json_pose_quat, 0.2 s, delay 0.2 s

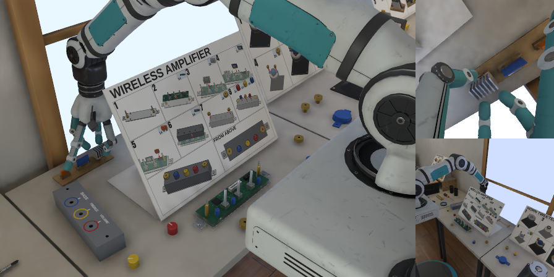R 731 75 840, 0 5 -100, 100 0 0, 42, tips 0 -29 147, 109 -35 133, 17 24 147, -17 23 147, -113 -37 129. Base. Camera -80 549 1505, 55 -60 -58, -73 -68 0
{"arm": {"position": [0.731, 0.075, 0.840], "rotation": [0.019, -0.706, -0.708, -0.016], "gripper": 0.042, "thumb": [0.000, -0.029, 0.147], "index": [0.109, -0.035, 0.133], "middle": [0.017, 0.024, 0.147], "ring": [-0.017, 0.023, 0.147], "little": [-0.113, -0.037, 0.129]}, "base": [0.000, 0.000, 0.000]}

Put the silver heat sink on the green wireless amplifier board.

{"arm": {"position": [0.731, 0.076, 0.833], "rotation": [0.019, -0.706, -0.708, -0.017], "gripper": 0.035, "thumb": [0.000, -0.028, 0.147], "index": [0.113, -0.036, 0.129], "middle": [0.015, 0.022, 0.147], "ring": [-0.015, 0.022, 0.147], "little": [-0.113, -0.036, 0.129]}}
